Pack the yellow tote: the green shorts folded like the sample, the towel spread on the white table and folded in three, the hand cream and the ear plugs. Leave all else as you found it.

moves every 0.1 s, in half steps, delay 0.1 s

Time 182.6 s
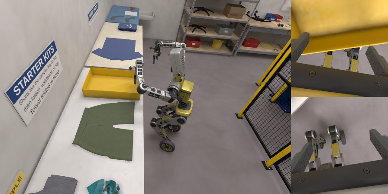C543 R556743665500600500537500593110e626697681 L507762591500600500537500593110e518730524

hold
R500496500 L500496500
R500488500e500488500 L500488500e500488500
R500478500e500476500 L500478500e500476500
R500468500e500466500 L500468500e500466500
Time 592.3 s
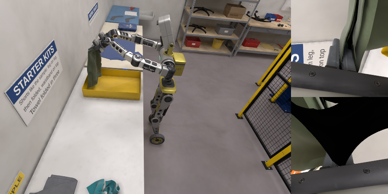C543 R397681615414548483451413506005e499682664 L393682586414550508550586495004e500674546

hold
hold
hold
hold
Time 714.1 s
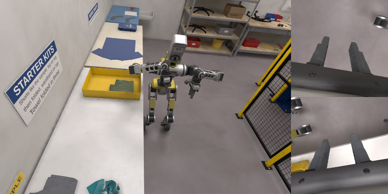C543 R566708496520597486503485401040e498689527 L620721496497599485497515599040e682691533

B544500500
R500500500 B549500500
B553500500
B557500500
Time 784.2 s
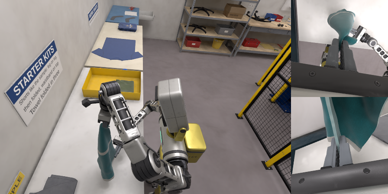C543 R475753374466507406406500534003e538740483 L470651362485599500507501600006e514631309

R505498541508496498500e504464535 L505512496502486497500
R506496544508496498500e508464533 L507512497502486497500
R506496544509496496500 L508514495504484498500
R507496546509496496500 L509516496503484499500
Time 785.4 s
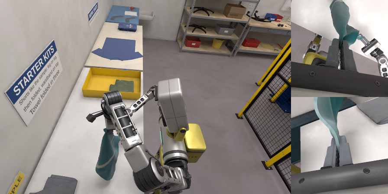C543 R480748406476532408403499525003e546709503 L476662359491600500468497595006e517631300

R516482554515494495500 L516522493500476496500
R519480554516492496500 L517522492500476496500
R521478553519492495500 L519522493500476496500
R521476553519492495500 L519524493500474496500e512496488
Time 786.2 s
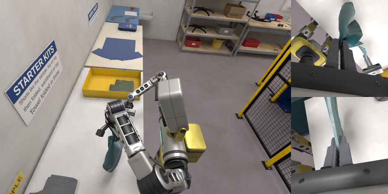C543 R488738429487557419401501516003e555678505 L484672356499600500435500576006e521631295

R523460554522492495500 L526526495500472493500
R523456551522492495500 L528526496500472493500
R521454546520492494500 L528524496499472495500
R520454540520492494500 L527524498499474495500e498510485
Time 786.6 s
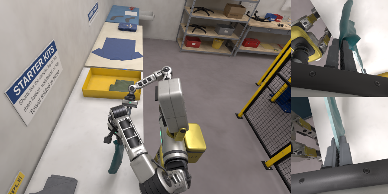C543 R493729441494570429401502511003e562666502 L490678355505600500421504561006e523631292

R518456537520492494500e517482492 L524522499499476495500e495512485
R515454533520492494500e513488494 L521520496499478495500e500506488
R514454527520492494500 L520518498499478495500e498506487
R514454523520494494500 L522516499499480495500e491512488
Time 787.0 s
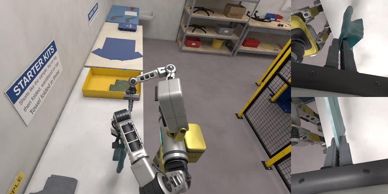C543 R496719448500580440400505506003e565661500 L495682354508600500411507546006e522633289

R512454519519494493500 L520516498499482495500
R512452519516494493500 L518514497498482496500
R514454516516494493500 L517512499499484497500
R515454514515494495500 L516512500499486497500
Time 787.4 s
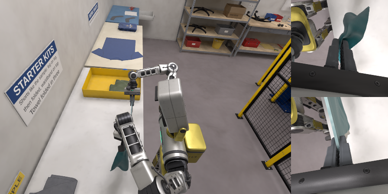C543 R499709453506587452400509503003e565656497 L499686354511599501406511533006e522634288

R513454510515494495500e500468481 L514512499498486496500
R511454509515494495500e499464478 L514510499498486496500
R511456509515496495500 L514508499497488498500
R510458506513496494500 L514508499497490498500
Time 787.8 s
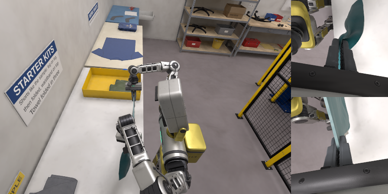C543 R502699455511592462401512500003e566649493 L502688354514599501404513523006e523633288

R509462505512496496500 L512508500498490499500
R508466502509496496500 L509506501499492497500
R504478500507498497500
R502492501 L503502499498498499500
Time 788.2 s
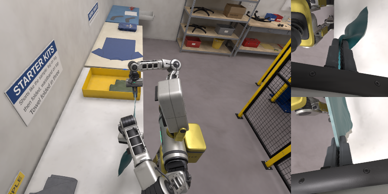C543 R504691456514594470401514499003e565644490 L505689355515599501403515517006e524633287

hold
hold
hold
hold
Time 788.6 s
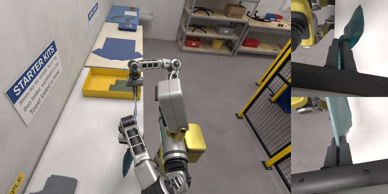C543 R504691456515595471401515499003e565644490 L505690355515599501402515516006e524633288

hold
hold
hold
hold
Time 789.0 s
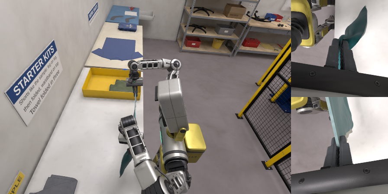C543 R504691456515595471401515499003e565644490 L505690355515599501402515516006e524633288

hold
hold
hold
hold
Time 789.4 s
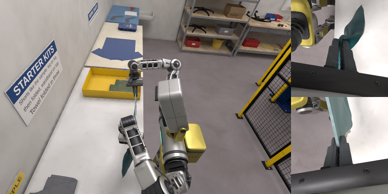C543 R504691456515595471401515499003e565644490 L505690355515599501402515516006e524633288

hold
hold
hold
hold
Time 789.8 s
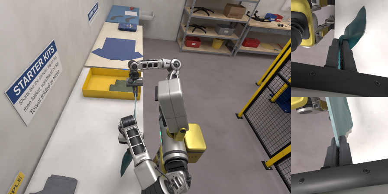C543 R504691456515595471401515499003e565644490 L505690355515599501402515516006e524633288

hold
hold
hold
hold
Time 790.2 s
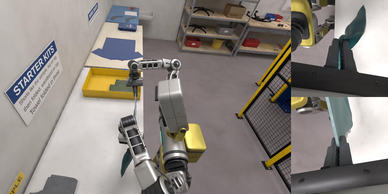C543 R504691456515595471401515499003e565644490 L505690355515599501402515516006e524633288

hold
hold
hold
hold
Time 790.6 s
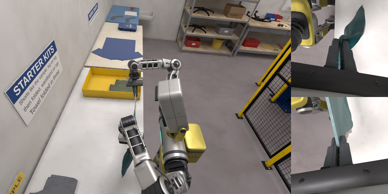C543 R504691456515595471401515499003e565644490 L505690355515599501402515516006e524633288

hold
hold
hold
hold
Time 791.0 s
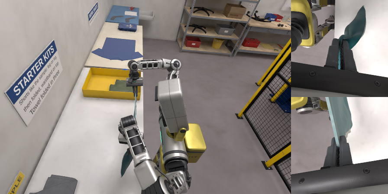C543 R504691456515595471401515499003e565644490 L505690355515599501402515516006e524633288

hold
hold
hold
hold
hold
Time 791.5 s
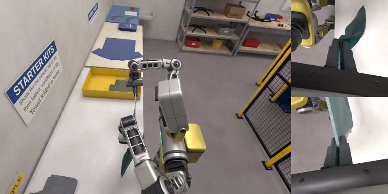C543 R504691456515595471401515499003e565644490 L505690355515599501402515516006e524633288

hold
hold
hold
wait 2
R507502500501500498500 L505502499499500497500
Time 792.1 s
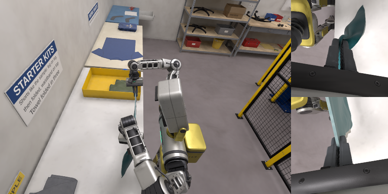C543 R504691456515595471401515499003e565644490 L505690355515599501402515516006e524633288

R513504501503498495500 L512506500
R520506503504498493500e508494495 L516508500499498495500
R522508502504498493500e510494495 L518510502500498493500
R524508503504498493500e510496495 L519512500500498493500
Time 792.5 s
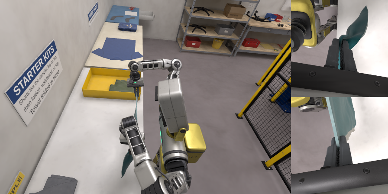C543 R507692456518595473402519499003e567644489 L508691355519598501403519515006e523633287

R525508501505498491500 L521510501498498492500
R525508501505500491500 L521510501498498492500
R527508502505500491500 L521512501498498492500
R526508504505498491500 L520512503500498493500
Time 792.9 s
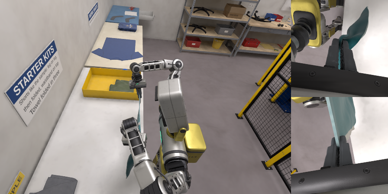C543 R513694456524594477403524499003e569643489 L512694355525597500404524514006e523634287

R522508502505498491500 L520510503500498493500
R518506502504498493500 L516508500500498493500
R515504502503500495500 L512506500
R511504502502500497500 L507504500499500497500
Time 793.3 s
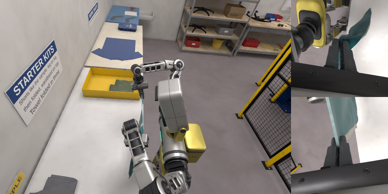C543 R517696457528594480404528499003e571643488 L516696356529596501405529513006e522634287

hold
hold
hold
hold
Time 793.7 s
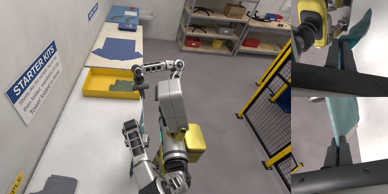C543 R517696457529594480404529499003e571643488 L516696356529596500405529513006e522634287

hold
L500500500
R500504500 L500504500
R500516500e499512497 L500516500e503512502
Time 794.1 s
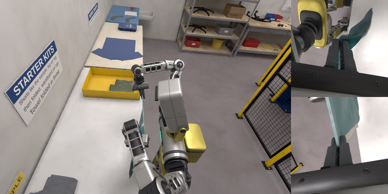C543 R517696457529594480404529499003e571644489 L516696356529596501405529513006e522634287

R500530500e499528497 L500532500e503530502
R502544501e498540499 L501544498e502542501
R500552500e498544503 L500552500e497544501
R500548500e496544502 L500550500e497544501
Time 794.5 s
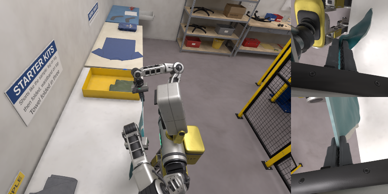C543 R517705457529594480404529499003e571651488 L516705356529596500405529513006e522642288

R500542500e497542501 L500542500e500542500
R500538500e498540499 L500538500e500542500
R502542501e498540499 L500540500e500542500
R501540503e498540499 L498540499e500542500
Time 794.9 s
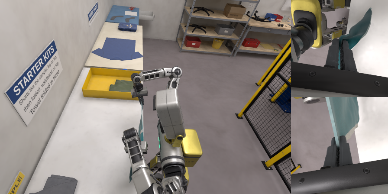C543 R517714457529594480404529499003e571660489 L516714356529596500405529513006e521651288

R500540500e498540499 L498540499e502540501
R500540500e498540499 L500540500e502540501
R500540500e498540499 L501540498e500542500
R500534500e499538497 L501534498e503540499
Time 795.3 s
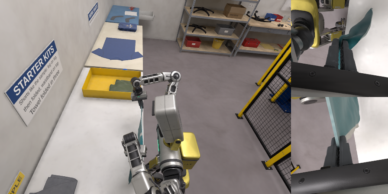C543 R517723457529594480404529499003e571669488 L516723356529596500405529513006e522660288

R500520500e499530497 L500522500e504532500
Re499514497
hold
hold
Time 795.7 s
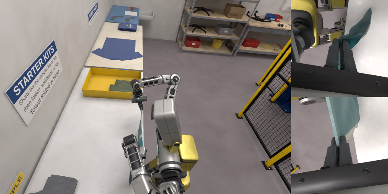C543 R517725457529594480404529499003e571673488 L516726356529596500405529513006e522664288

hold
hold
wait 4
L501498498
Re499508497 Le504508500
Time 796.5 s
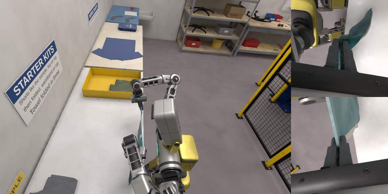C543 R517726457529594480404529499003e571673488 L516726356529596500405529513006e522664288

Re501514494 Le507516500
Re501518491 Le506522501
R502498501e501520491 Le508524502
Re499524490 L500498500e508528502
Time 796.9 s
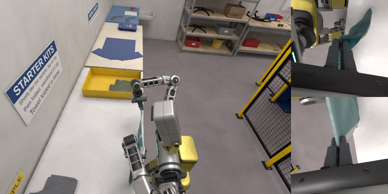C543 R517726457529594480404529499003e571677487 L516726356529596500405529513006e524668288

R500498500e497526489 Le510532504
Re498528487 Le510534504
Re498528487 Le509534505
Re498528487 Le509532505
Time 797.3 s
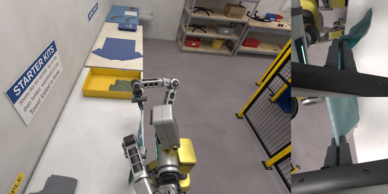C543 R517726457529594480404529499003e571683484 L516726356529596501405529513006e526675288

Re496526488 L500500500e507532507
Re496526488 Le507532507
Re496526488 Le507532507
R500502500e496522488 Le506528506
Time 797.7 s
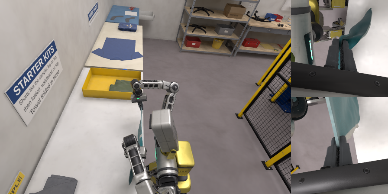C543 R517726457529594480404529499003e571689482 L516726356529596500405529513006e527682289

Re496518491 L500502500e506522506
Re497514493 Le504516505
hold
hold
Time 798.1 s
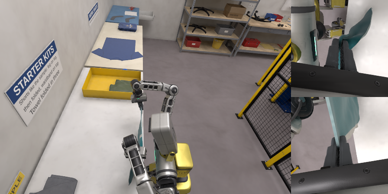C543 R517726457529594480404529499003e571692480 L516726356529596501405529513006e528686290

hold
hold
hold
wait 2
R490504501498500499500e484512511 L489504498498498499500
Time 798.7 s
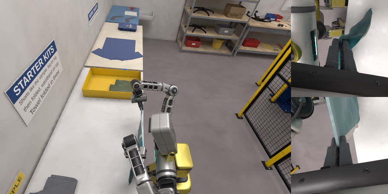C543 R517726457529594480404529499003e571691480 L516726356529596500405529513006e528685290

R476508501497500498500e469518521 L477506500498496499500
R468510502e462518524 L469508500498496499500
R469510500498502499500e463514522 L468510499497496501500
R469510500497502501500 L468512499497494501500
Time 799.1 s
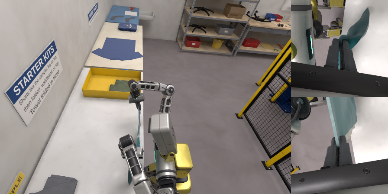C543 R512727457529593479405530499003e563695484 L510727356530595500405530510006e526687292

R467512501496500500500 L465514500498494499500
R464514501 L465516500498492499500
R464516501498502499500 L465516500497492501500
R464518501 L462516500496492502500
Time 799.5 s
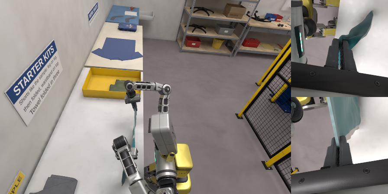C543 R504730457530592476405530499003e557695485 L503731356530595500405530504006e522688293

R461520502497500501500 L462518500496492502500
R461522502 L461522499497490501500
R461524502499500502500 L462524500497488501500
R461526502e464514509 L461528499496488502500
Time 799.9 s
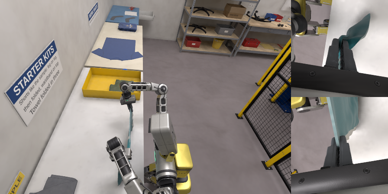C543 R496735457529592475405530498003e550695484 L495735356530596501405530497006e518690295

R461528502e464516509 L460530501495488504500
R460532501499500502500 L458530503495488504500
R460532501 L461532502496488502500
R460534501499502502500 L461534499496488502500
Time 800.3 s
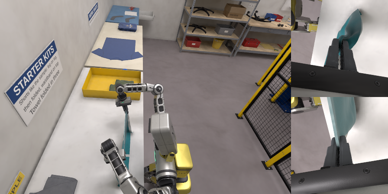C543 R487742457528593475404529498003e542697485 L486741356528596500405527488006e514692298

R461534502 L461536499496488502500
R461536502501500503500 L461536502496490502500e486506515
R461536502e465520507 L463536503498490503500
R460538504499500502500 L464538501497490505500
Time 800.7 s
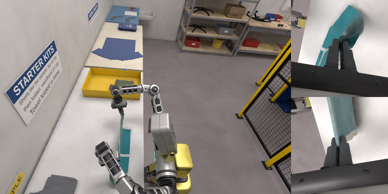C543 R479749457527593475404527499003e535700485 L478749356526597500406526479006e510694301

R460540504 L462540500497490505500
R461538502499500502500e468518499 L464538501498490503500
R462538500e467526503 L464540501498490503500
R464540501500500504500 L463540503498490503500
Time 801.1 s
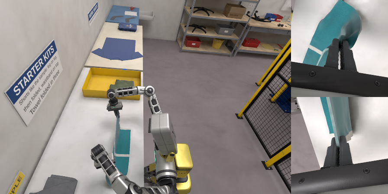C543 R471758457526593474404527498003e527704485 L470758356524597501407523472006e506698303

R463540503 L464540501498490503500
R464540501e469522497 L465538500497490505500
R464540501499500502500e469528500 L465536500497490505500
R466540502500500504500e474526500 L465536500498492503500e479526508
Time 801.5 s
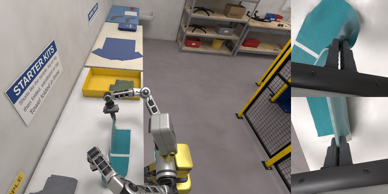C543 R463766458524593474403525499003e520709484 L462766357521598500409520465006e501702306

R467538501499500506500e475518494 L467536501498492503500e477534503
R467538501 L467536501499490506500
R467538501500500504500 L467536501499490506500
R468536502499500506500 L468534499498492503500
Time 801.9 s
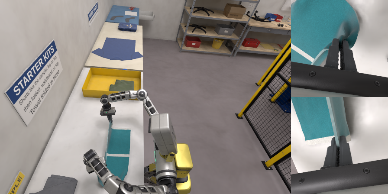C543 R456775458521594473402522498003e515713482 L455774357518598500411516458006e497708308

R468536502 L468532499498492503500
R468534502500500504500 L469530500499492506500
R469532500501500505500 L471530498499492506500
R472530499 L472530499498492503500
